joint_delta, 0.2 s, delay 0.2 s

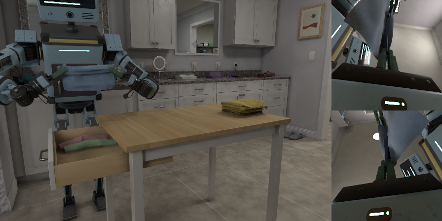R joints 83 46 -82 94 22 64 40, 470 -86 1019, -8 85 53, -99 0 -16, 4. L joints 59 42 -45 92 -4 66 65, 474 134 1017, -8 -85 52, 99 -1 14, 7. Torso joints 406. Base. Camera 1630 -150 1017, -87 45 -18, 46 89 -1

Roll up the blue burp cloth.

R466550497589578416560499 L447546494592563384574499 B500500500
